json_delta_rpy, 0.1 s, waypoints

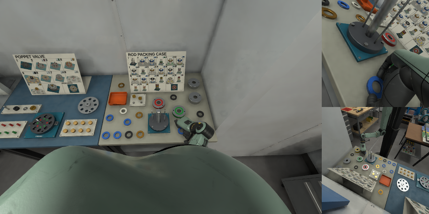R 462 128 0, 0 0 -100, 40 92 0, 27, tips 21 24 131, 22 88 131, 8 52 87, -13 49 77. Base. Head 34 58. Camera 87 39 880, 44 30 -85, 56 -83 0

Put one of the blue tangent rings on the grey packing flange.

{"arm": {"position": {"x": 0.0, "y": 0.0, "z": 1.4}, "rotation": {"roll": 0.0, "pitch": 0.0, "yaw": -0.3}, "grip": 0.10, "thumb": {"thumb_x": 1.5, "thumb_y": 15.0, "thumb_z": -6.0}, "index": {"index_x": 2.0, "index_y": -14.9, "index_z": -6.0}, "middle": {"middle_x": 0.0, "middle_y": 0.0, "middle_z": -3.9}, "ring": {"ring_x": 0.0, "ring_y": 0.0, "ring_z": -2.9}}, "base": {"forward": 0.0, "left": 0.0, "turn_left": -0.1}, "head": {"pan": -0.1, "tilt": 0.0}}
